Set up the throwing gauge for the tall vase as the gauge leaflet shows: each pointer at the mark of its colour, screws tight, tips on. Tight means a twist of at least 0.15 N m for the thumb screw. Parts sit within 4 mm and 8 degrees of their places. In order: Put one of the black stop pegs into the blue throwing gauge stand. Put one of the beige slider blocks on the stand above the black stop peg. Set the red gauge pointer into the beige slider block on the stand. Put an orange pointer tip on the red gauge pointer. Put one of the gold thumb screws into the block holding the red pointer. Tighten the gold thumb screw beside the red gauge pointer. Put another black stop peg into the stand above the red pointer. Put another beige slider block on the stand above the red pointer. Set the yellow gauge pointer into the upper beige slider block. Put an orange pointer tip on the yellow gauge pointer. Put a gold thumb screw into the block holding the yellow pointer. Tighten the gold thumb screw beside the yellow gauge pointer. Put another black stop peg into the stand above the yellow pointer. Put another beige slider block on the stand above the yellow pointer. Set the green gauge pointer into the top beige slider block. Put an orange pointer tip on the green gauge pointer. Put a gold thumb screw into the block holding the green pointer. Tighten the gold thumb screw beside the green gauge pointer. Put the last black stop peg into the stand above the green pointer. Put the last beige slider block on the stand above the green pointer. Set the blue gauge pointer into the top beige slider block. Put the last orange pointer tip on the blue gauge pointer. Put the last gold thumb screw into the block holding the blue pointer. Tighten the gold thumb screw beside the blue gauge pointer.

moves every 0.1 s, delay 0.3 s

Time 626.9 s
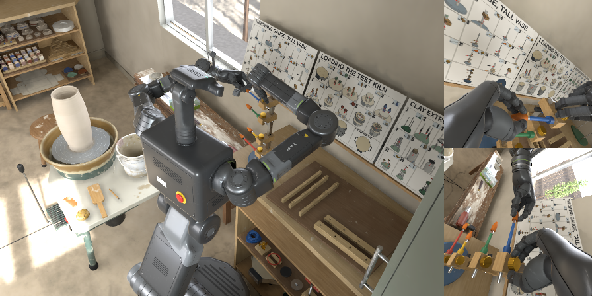C543 R546729581544589512473501596022t515529625i524567625m506565625r491542557l478541552e583697493 L528736609552531420416500446008t515465625i524444626m506441625r490457556l478459551e414744606

R503499498501450501500t500498500r500500501
R503499498500449501500r500500502l501500501
R503499499500448501500i500498500r500499504l500500503
R502499500500450501500t500503500m500498500r500499508l501498507
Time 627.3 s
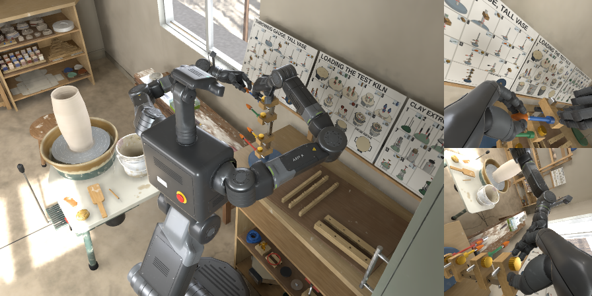C543 R546729580526589537417501555029t515526625i524571625m506569625r490541557l478541552e589710487 L529736609552531420416500446008t515465625i524444626m506441625r490457556l478459551e413744606

R501499499500462501500t500506500i500495500m500495500
R500498498500478500500t500506500i500495500m500495500
Rt500505500i500495500m500495500
R500499497500498500500t500500499m500494500
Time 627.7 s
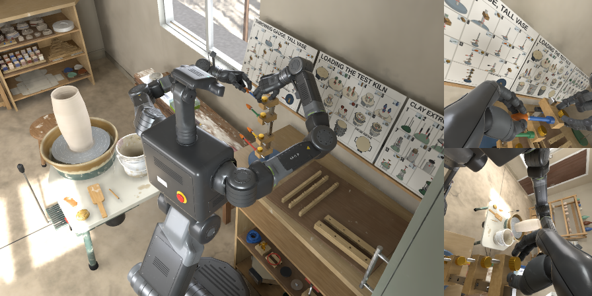C543 R547729581494589545401500488029t515525625i524569625m506568625r491540562l478540555e584717498 L529736609552531420416500446008t515465625i524444626m506441625r490457556l478459551e413744606

R500499498500501500500t501505499i499499500m500498499
R500499498500505500500t501510497i499497499m500498498r500501498l500501499e503498496
R500499498500518499500t501513497i499496499m500497498r500500497l501500497e512499483 Lt501487496i498507498
R498499497500533500500t501511497l501500497
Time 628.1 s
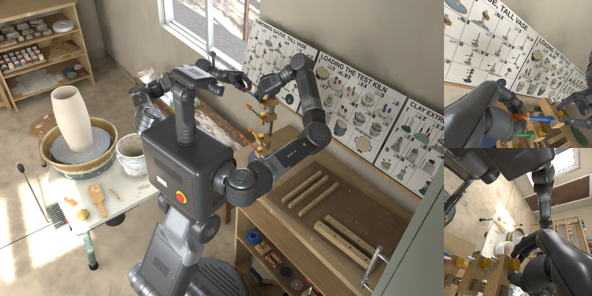C543 R546729581485589543405500468020t515529625i524565626m506563626r490540566l479539559e580717503 L528736609552531420416500446008t515465625i524444626m506441625r490457556l478459551e413744606

R497499497501541500500t502511497i499495498m499494498r500500497l501500497
R497498498501543500500i499494498r500500497
R497498499501542500500l500500498e510482478
R497498499501542501500m500495498r499500497l500500498
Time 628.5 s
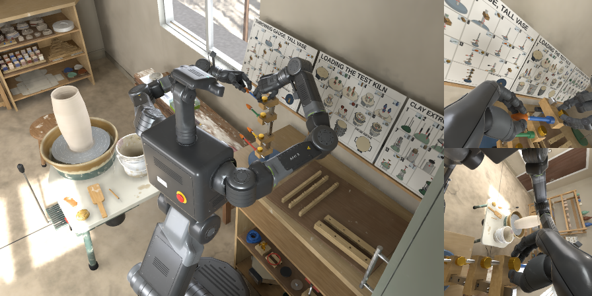C543 R546729581500589545400500500019t514531624i524565626m507564625r491540563l479539556e585717497 L529736609552531420416500446008t515465625i523443626m506441625r490457556l478459551e413744606

R497498499501543501500
R497499500501544500500t501511497r500501497l500501498
R498499500501543500500
R498498500501543500500
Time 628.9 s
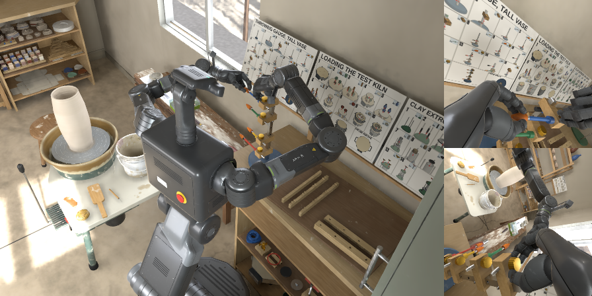C543 R546729581525589537417500556018t515531624i524565625m506563625r490540559l479539554e589711487 L528736609552531420416500446008t515465625i523443626m506441625r490457556l478459551e413744606

R499498501500543500500r499501499l500501499
R499498501500543499500e472472526
R500498500500532499500
R500498499501518499500r500501499l500501499
